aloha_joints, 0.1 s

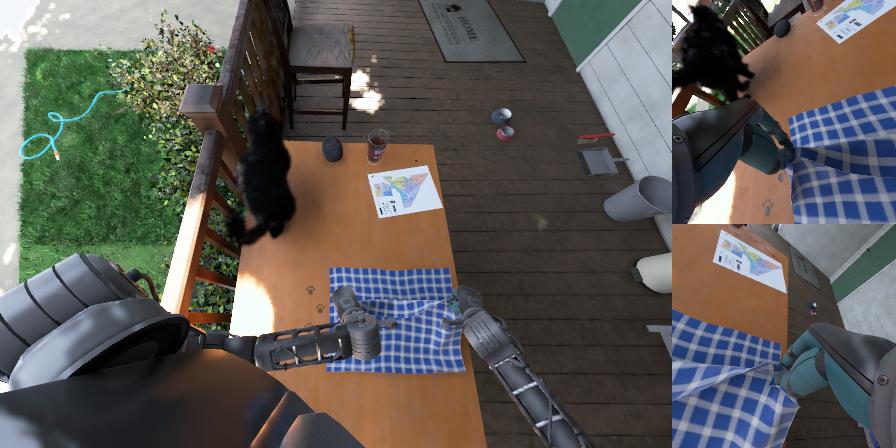R joints 45 55 -88 102 22 -44 58, 461 -232 128, -7 -9 -99, 95 28 -10, 0, tips 19 45 122, 22 56 127, 4 44 124, -13 47 122. L joints -18 -3 -46 103 -45 -101 97, 256 31 124, -11 -5 -99, -51 -85 10, 0, tips 17 -47 120, 22 -58 127, 5 -36 119, -12 -47 122. Torso joints 547. Base. Camera 204 34 925, 29 22 -93, 61 -79 0
[-0.311, -0.056, -0.801, 1.789, -0.788, -1.771, 1.695, 0.00, 0.017, -0.047, 0.120, 0.022, -0.058, 0.127, 0.005, -0.036, 0.119, -0.012, -0.047, 0.122, 0.782, 0.958, -1.543, 1.785, 0.382, -0.765, 1.011, 0.00, 0.019, 0.045, 0.122, 0.022, 0.056, 0.127, 0.004, 0.044, 0.124, -0.013, 0.047, 0.122, 0.547, 0.000, 0.000, 0.000]

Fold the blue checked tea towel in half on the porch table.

[-0.251, -0.070, -0.770, 1.725, -0.723, -1.837, 1.811, 0.00, 0.022, -0.075, 0.102, 0.018, -0.026, 0.111, 0.006, -0.035, 0.118, -0.013, -0.047, 0.122, 0.753, 0.874, -1.507, 1.727, 0.331, -0.888, 1.142, 0.00, 0.022, 0.077, 0.101, 0.018, 0.026, 0.112, 0.006, 0.034, 0.117, -0.013, 0.048, 0.122, 0.547, 0.000, 0.000, 0.000]
